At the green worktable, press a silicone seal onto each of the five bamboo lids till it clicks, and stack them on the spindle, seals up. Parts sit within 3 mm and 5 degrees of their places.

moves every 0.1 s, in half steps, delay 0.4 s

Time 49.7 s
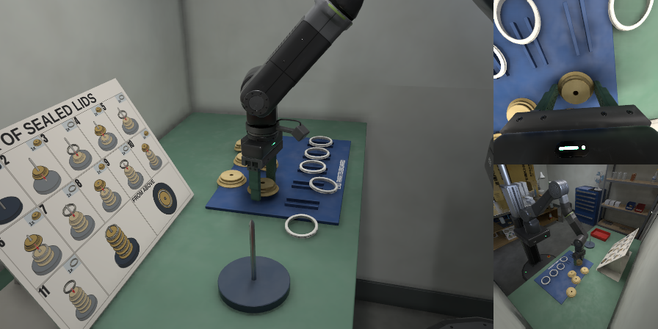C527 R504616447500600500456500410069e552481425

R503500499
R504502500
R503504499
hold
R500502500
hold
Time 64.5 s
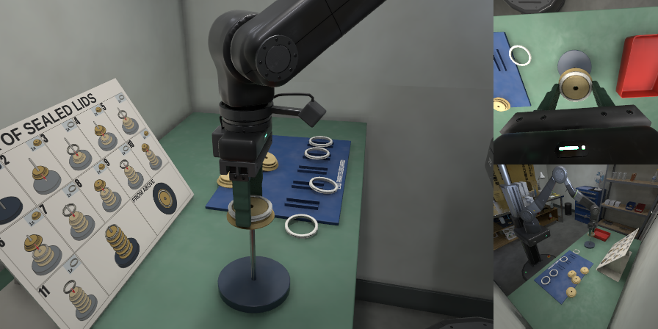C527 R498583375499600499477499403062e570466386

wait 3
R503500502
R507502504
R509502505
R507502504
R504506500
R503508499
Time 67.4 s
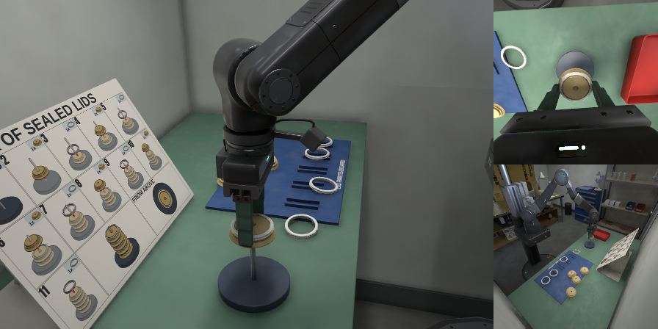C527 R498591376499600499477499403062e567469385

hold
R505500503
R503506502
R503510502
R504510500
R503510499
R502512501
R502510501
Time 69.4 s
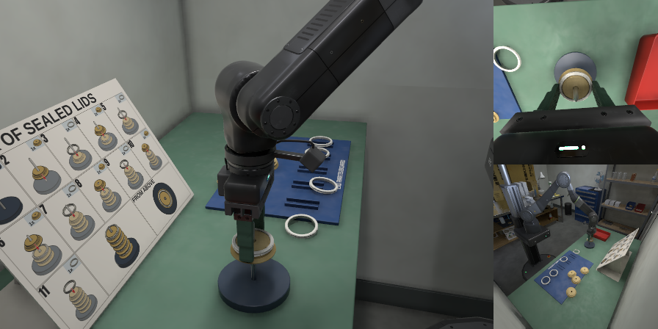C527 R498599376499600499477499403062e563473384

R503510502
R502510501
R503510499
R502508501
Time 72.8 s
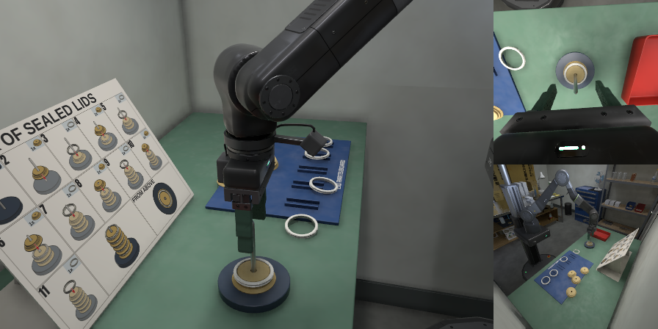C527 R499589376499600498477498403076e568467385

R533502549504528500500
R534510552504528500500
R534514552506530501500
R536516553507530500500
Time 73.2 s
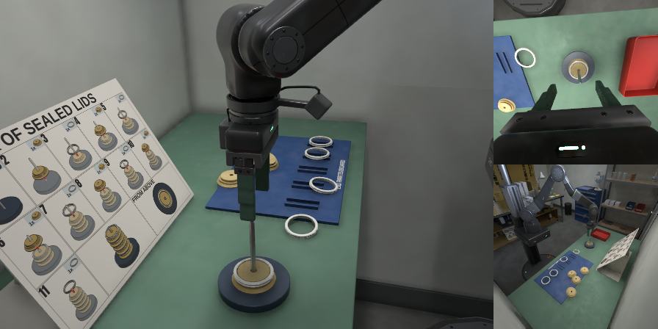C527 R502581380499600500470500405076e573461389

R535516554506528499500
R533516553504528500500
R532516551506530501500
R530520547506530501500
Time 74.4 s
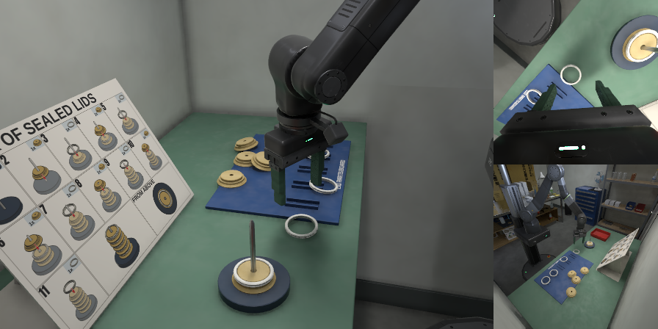C527 R520598409503599512417509445076e569463397

R505542510500500500500
R503530507
R501520506499500502500
R501512503
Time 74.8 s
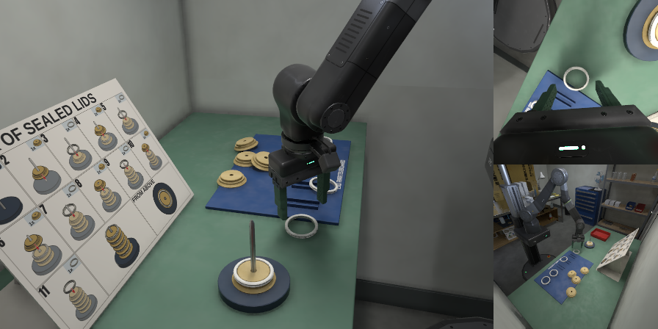C527 R522609413504599514411510456076e561471397

R501506503
R502504501
hold
hold
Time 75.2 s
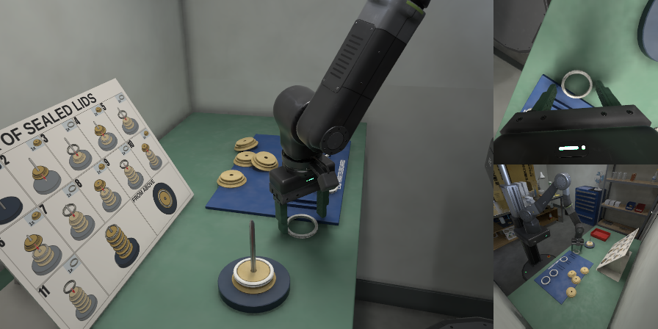C527 R522616414504599513411510456076e558474398

hold
R500502500500500500494
R498506499
R500506500
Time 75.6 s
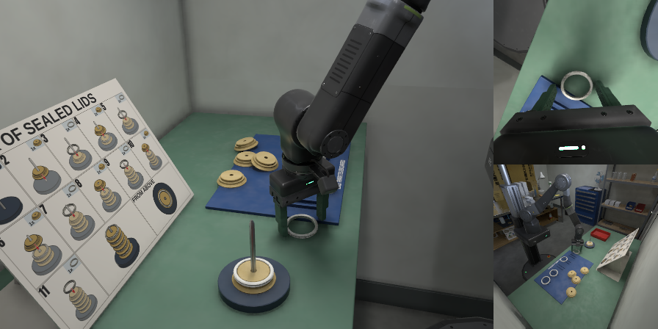C527 R522617414504599513411510456076e558475398

R501504503
R501504503500500500460
R501504503500500500460
R503502502501500498490
R503502502501500498490
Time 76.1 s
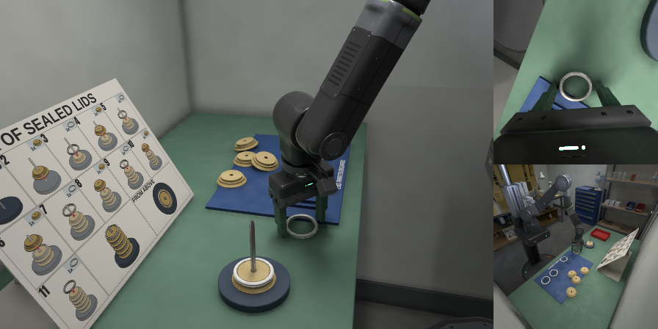C527 R522618414504599513411510456070e557476397

R503502502501500498490
hold
hold
hold
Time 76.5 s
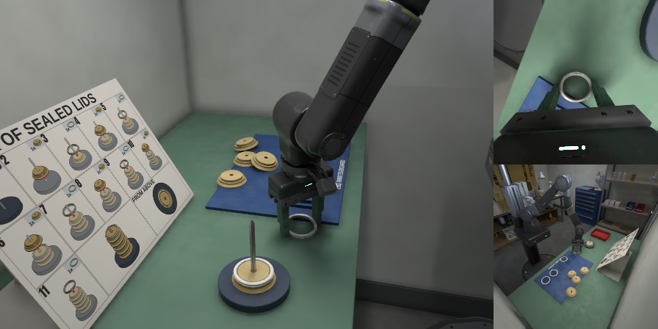C527 R521618414504599513411509455062e557476398

hold
R503498502
R502492501
R501484498
R503476495
R505464496
R500456500
R488456516497492501500
R472466534496484500500
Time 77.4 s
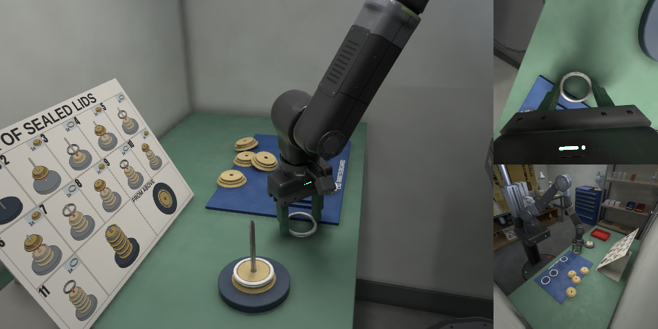C527 R521616414505599513411510456062e559474397

R463482548496478500500
R459496555494474499500
R463500557494472499500
R467500557496472500500
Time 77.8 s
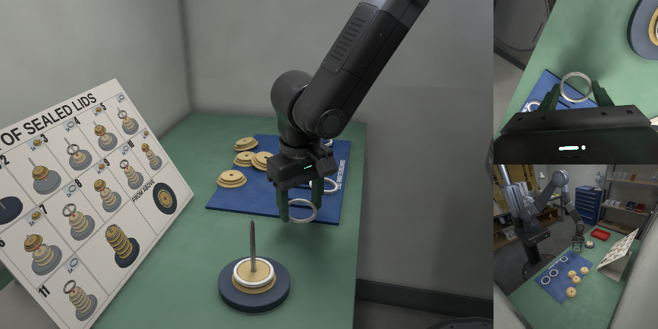C527 R519607416504599512413509452062e562469401

R466498554496474500500
R465498553494474499500
R465496553494472499500
R464494555496472500500
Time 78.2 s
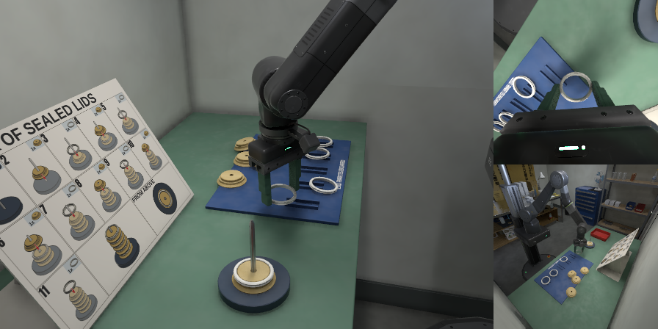C527 R511606428503600508425508435062e559472410

R464496555496474500500
R464496555494474499500
R462496554494474499500
R462498554496478500500
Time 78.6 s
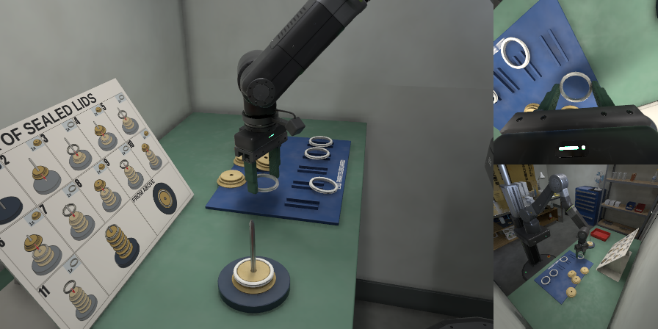C527 R502605440503600505440505420062e556476419

R462500554
R465502549500496500500
R476512535
R488522519
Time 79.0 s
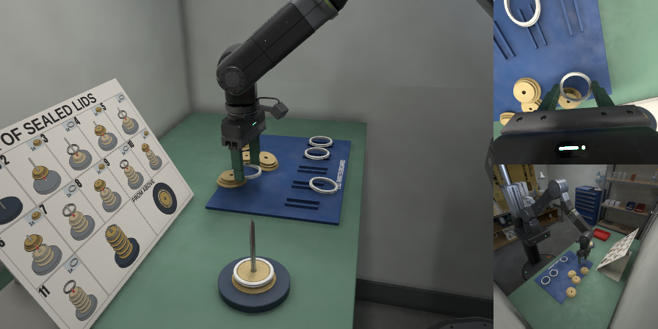C527 R494605452503600501457502410062e552482427

R496522507
R500518500
R500512500
R502506501
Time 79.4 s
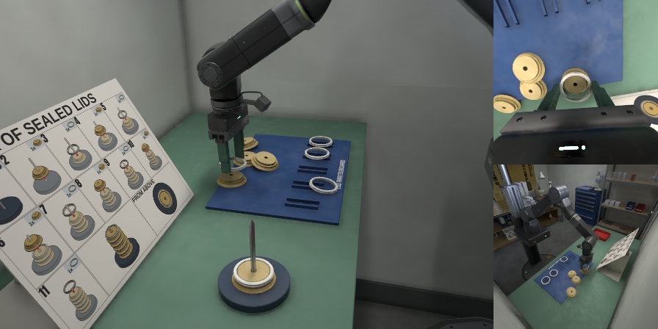C527 R487607461504600500461502408062e549489432

R503502499
hold
hold
hold
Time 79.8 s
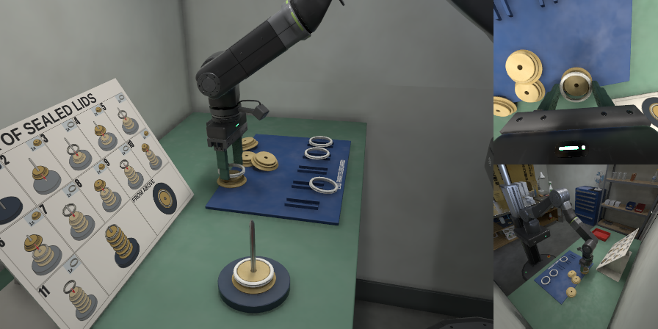C527 R487611462504600500460502408062e548491432

hold
hold
hold
R501500498
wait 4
R500502500501500498500
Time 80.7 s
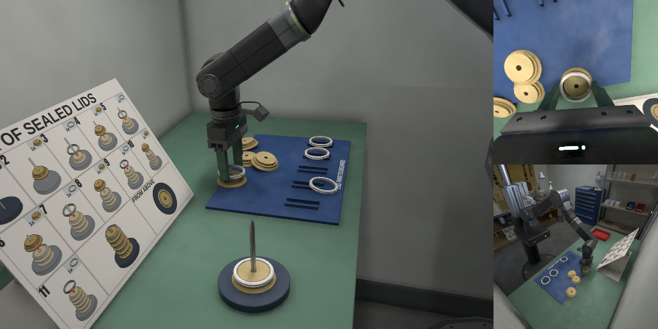C527 R487612461504600500460502408062e548491432

R498504499
R499504497501500498500
hold
R503502499
R503504499
hold
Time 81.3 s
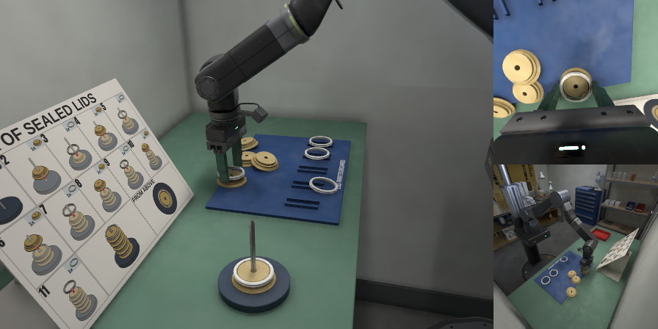C527 R486612461505600501460503408062e547493432

R500504500
R500506500
R503508499
R500498500500500500500
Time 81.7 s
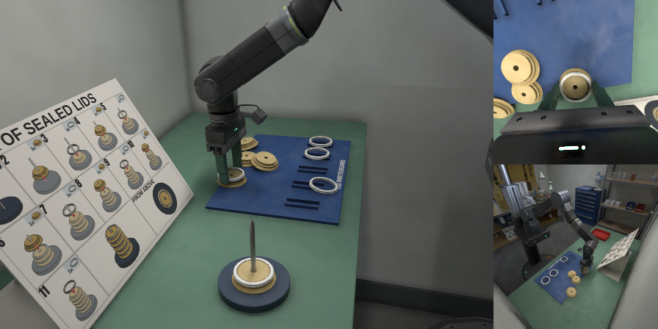C527 R486613461505600501460503408062e547493432

R501498498
R503496499499500502500
hold
hold
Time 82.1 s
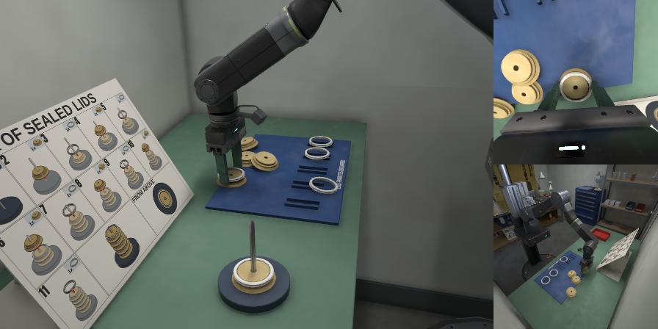C527 R486613461506600502460504408062e546494432

hold
hold
hold
R503502499
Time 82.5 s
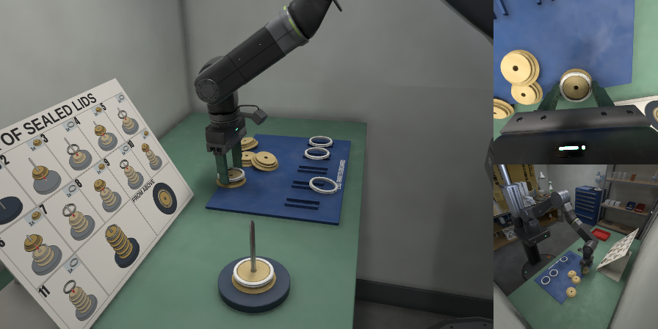C527 R486613461505600501460503408062e547493432

hold
R501502498
R500502500
R500502500
R502502501
R503504499
R503504499
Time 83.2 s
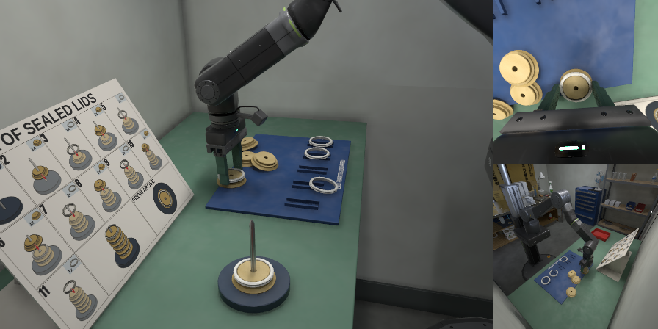C527 R486614461505600501460503408062e546494432

R503506499
hold
R501508498
hold
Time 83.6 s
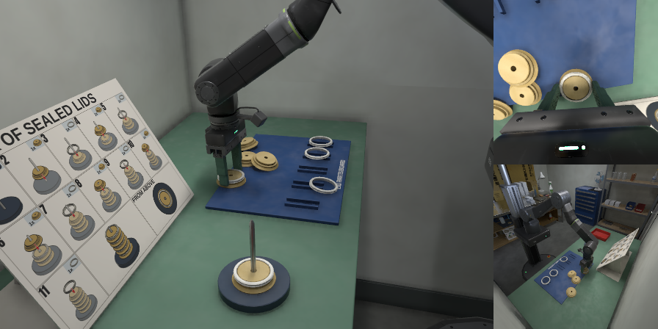C527 R486614461505600501460503408062e546494432

R501510498
R502512501
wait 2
R504508500
R504500500
R503490499
R503478499
R501472498
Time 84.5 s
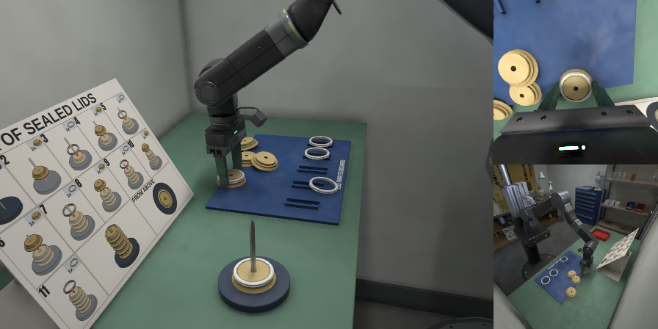C527 R486614461505600501460503408062e546494432

R503476499
R502484501
R500488500
hold
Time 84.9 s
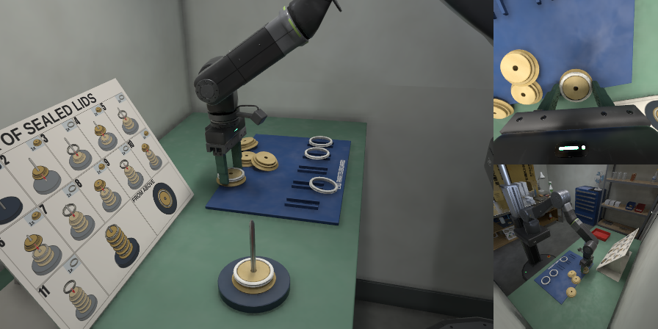C527 R486611461505600501460503408062e547491432

hold
R502498501
hold
hold
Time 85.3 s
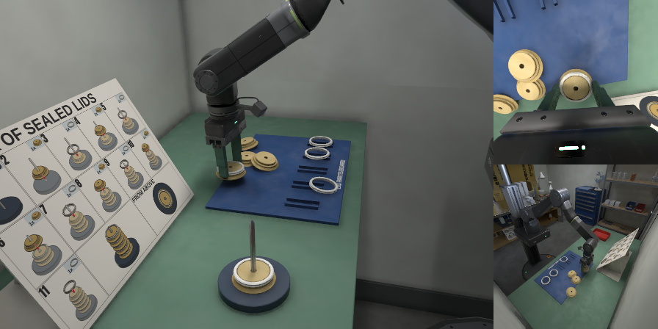C527 R486608461505600501460503408062e548490431

R502492497
R503486495
R504480490
R505474489498498499500
R506460483
R506446475500498500500
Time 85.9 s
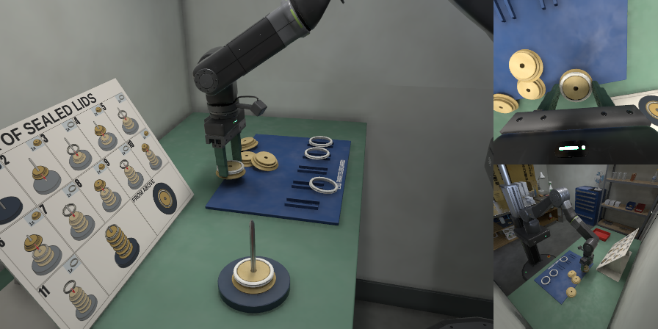C527 R486607461505600501460503408062e549489431

R507436458500496500500
R509438440500496500500
R513452426500496500500
R516466418500494500500
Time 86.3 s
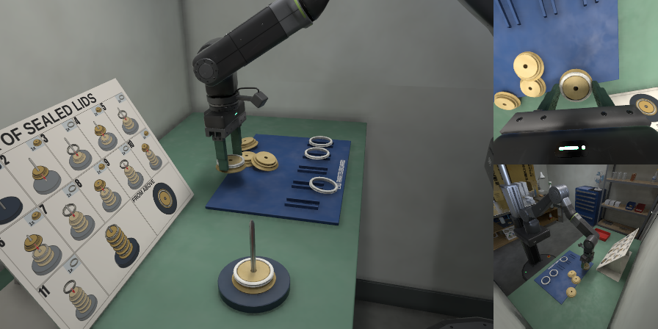C527 R487600458505600501461503408062e552483428

R518476414500494500500
R518480414
R516480413498496499500
R514478412498494499500
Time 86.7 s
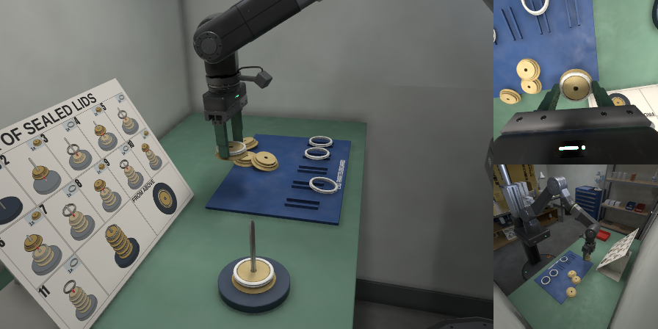C527 R489589443505600501465503407062e558474419

R514476412500496500500
R514476412500496500500
R514478410500494500500
R514482410
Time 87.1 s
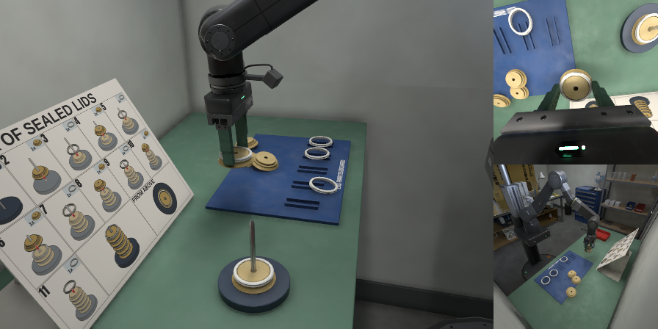C527 R492584424505600501468503405062e562469409

R515484411497496501500
R517486412497496501500
R518492414500496500500
R518498417500496500500
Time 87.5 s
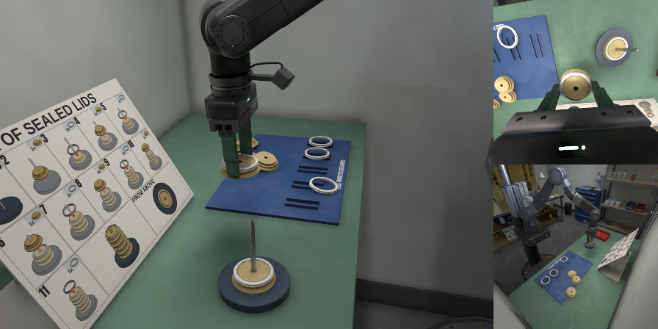C527 R495580404505600502472504404062e566465398

R514504436498496499500
R507508458
R505512477499498502500
R504514490
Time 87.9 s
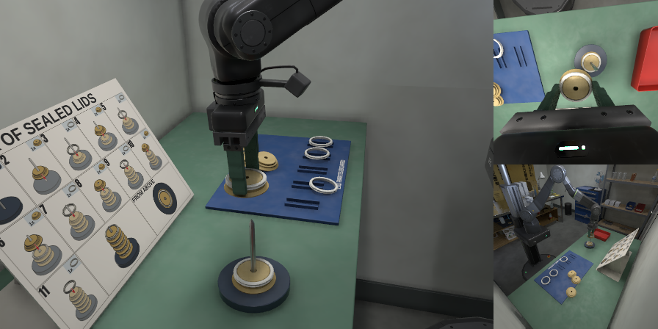C527 R498578384505600502474503403062e570464389

R503512499
R502508501
R502504501
hold
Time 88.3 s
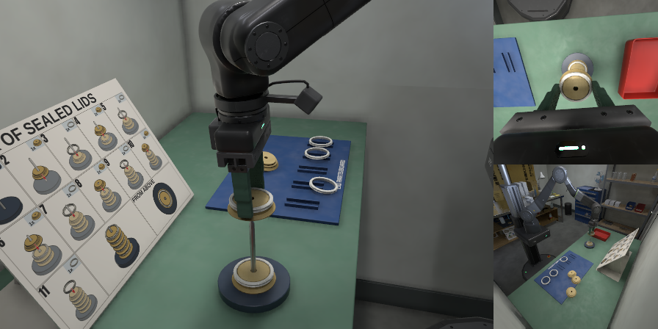C527 R499580375505600502476503403062e569466385

hold
hold
hold
hold
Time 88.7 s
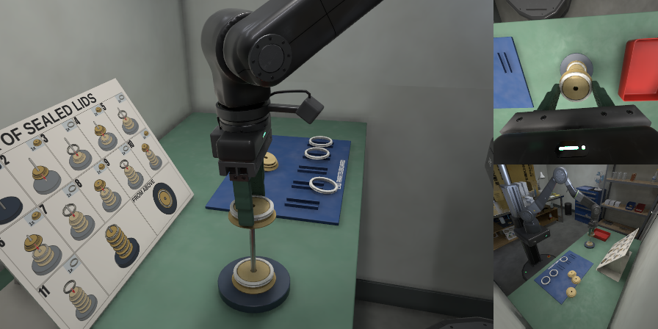C527 R499582375505600502476503403062e569467385

R501498506
R500500507
R500504504
R502506501
R503508502
R503508502
R502506501
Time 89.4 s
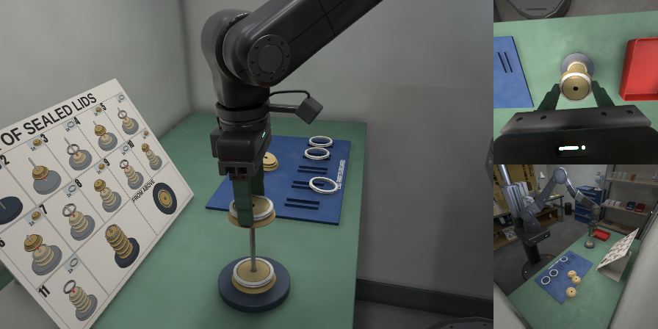C527 R499583376505600502476503403062e568467385

R503506499
R504508500
R503508502
R501508503
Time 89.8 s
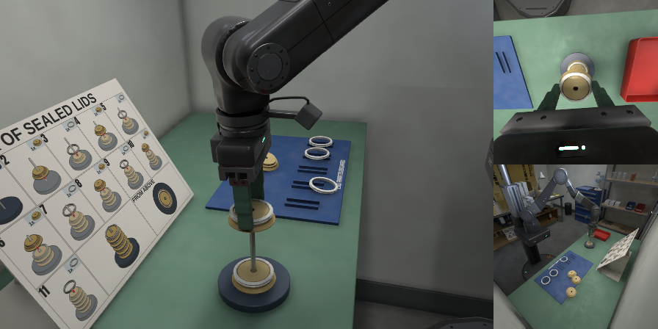C527 R499585376505600502476503403062e567468385

R501508503
R502508501
R502510501
R502510501
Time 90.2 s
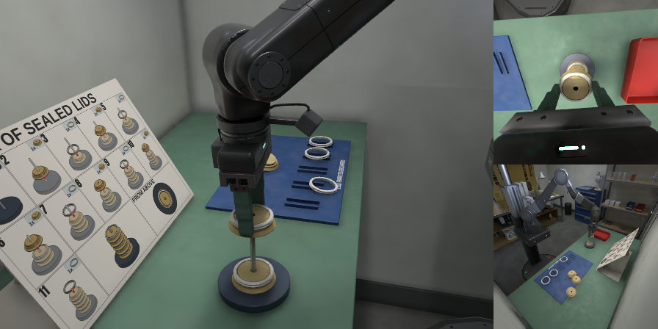C527 R499587376505600501476502403062e567469385

R503510502
R504508500
R503508502
R503508502
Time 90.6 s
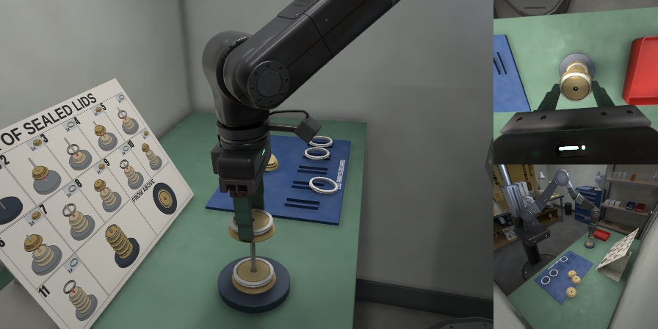C527 R499589376505600502476503403062e565470384

R501508503
R501510503
R502510501
R502510501
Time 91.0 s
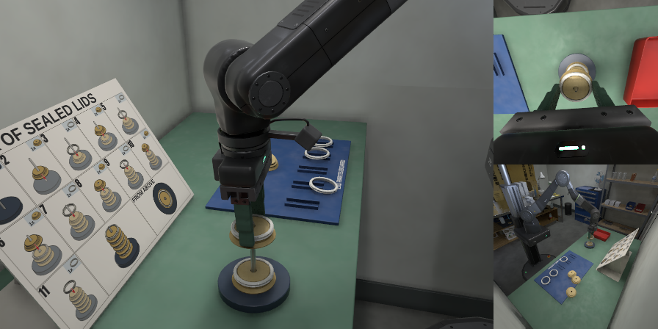C527 R499592376505600501476503403062e565471384

R502510501
R502510501
R502510501
R502510501
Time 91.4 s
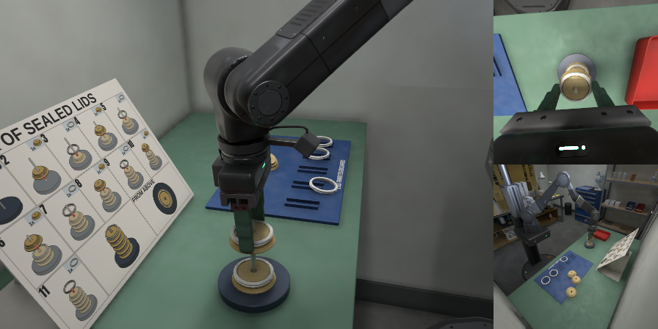C527 R499594376505600502476503403062e563473384

R502510501
R502510501
R502510501
R502508501
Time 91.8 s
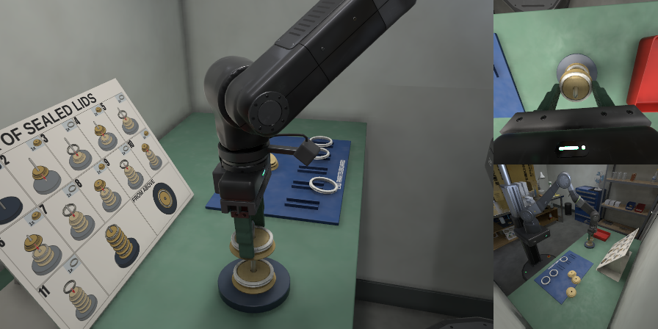C527 R499597376505600502476503403062e562474383

R502508501
R502508501
R502508501
R504508500
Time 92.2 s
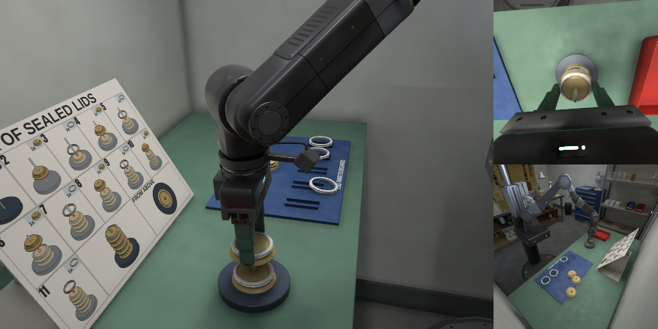C527 R499600376505600502476503403062e561476383

R504510500
R503510502
R501508503
R501508503
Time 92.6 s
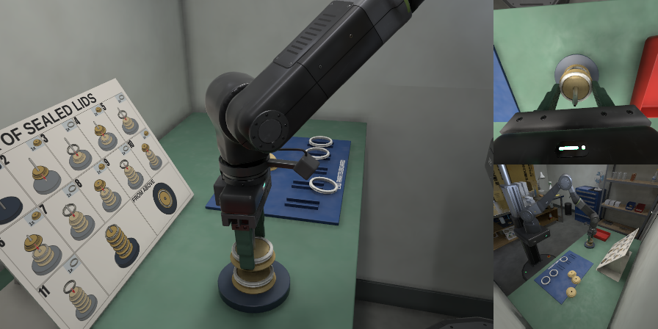C527 R499602376505600502476503403062e560477382

R502508501
R502508501
R502508501
R502508501
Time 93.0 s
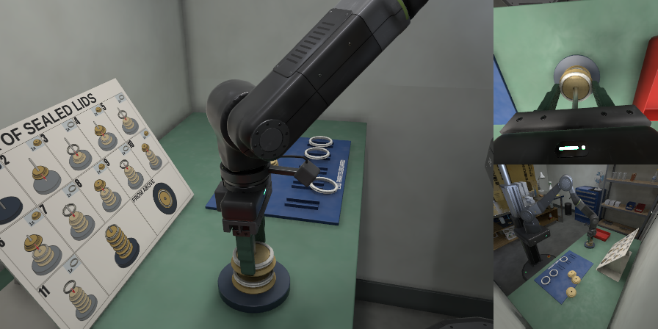C527 R499604376505600502476503403062e559479382

R502506501
R503502502
R503500502
R503500502
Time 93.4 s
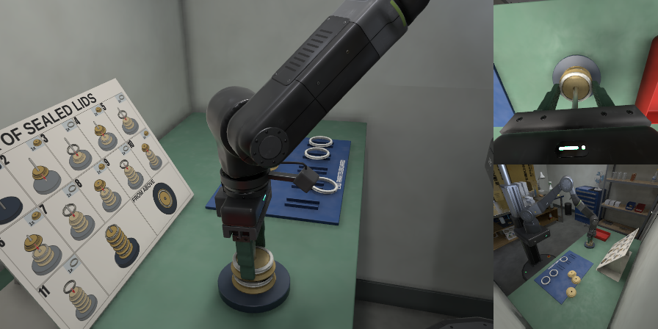C527 R499607376505600502476503403062e558480382

hold
hold
R503500502500500500522
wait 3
R502500501
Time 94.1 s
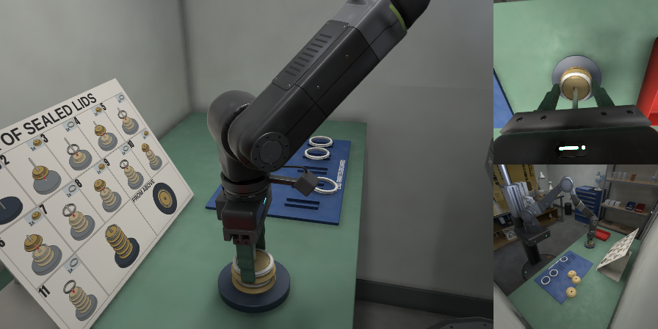C527 R499608376505600502477503403062e558480382

hold
hold
hold
R502492501
R502486501
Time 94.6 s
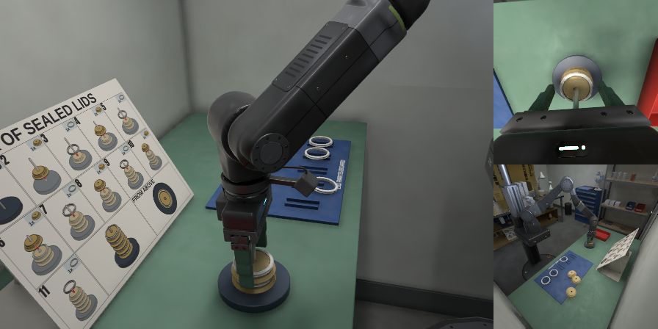C527 R499608376505600502476503403084e558481382

R503480502
R503472502
R502458501
R502442501
R503424499
R503412502
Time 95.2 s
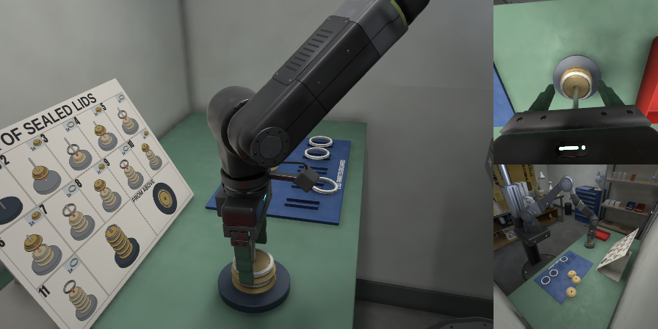C527 R499605376505600502476503403084e560478382

R509422524
R512442552
R513472574502504501500
R513496586502508504500
